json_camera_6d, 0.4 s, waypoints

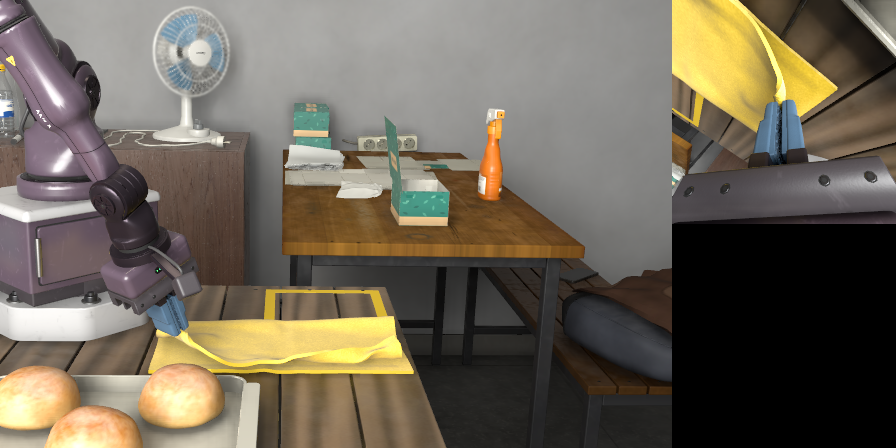R -202 117 1012, 21 84 50, -63 51 -59, 3. Camera 417, 3 -97 -24
{"arm": {"position": [-0.202, 0.117, 1.012], "rotation": [0.752, 0.191, -0.631, -0.625, 0.511, -0.590], "gripper": 0.003}}

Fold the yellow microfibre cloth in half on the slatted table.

{"arm": {"position": [-0.206, 0.135, 1.009], "rotation": [0.751, 0.191, -0.632, -0.626, 0.511, -0.590], "gripper": 0.003}}
